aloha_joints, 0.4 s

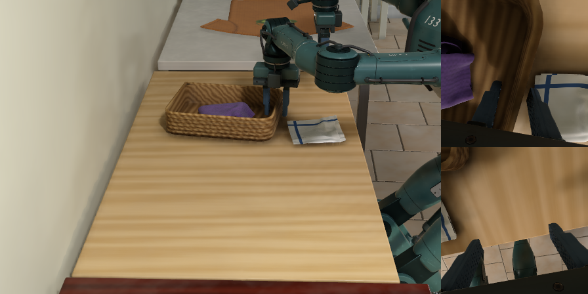R joints 99 48 -79 124 -74 101 -102, 348 -164 139, -1 0 -100, 0 -100 0, 86. L joints 92 13 -91 84 92 -89 -29, 474 1 43, 0 0 -100, -99 17 0, 34. Torso joints 249. Base. Camera 507 1676 758, 6 -90 -44, -100 -6 -2
[1.605, 0.222, -1.593, 1.462, 1.604, -1.557, -0.502, 0.31, 1.731, 0.837, -1.377, 2.157, -1.297, 1.770, -1.782, 0.79, 0.249, 0.000, 0.000, 0.000]

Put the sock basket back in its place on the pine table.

[1.638, 0.222, -1.563, 1.457, 1.633, -1.599, -0.504, 0.31, 1.731, 0.837, -1.377, 2.158, -1.297, 1.770, -1.782, 0.79, 0.249, 0.000, 0.000, 0.000]
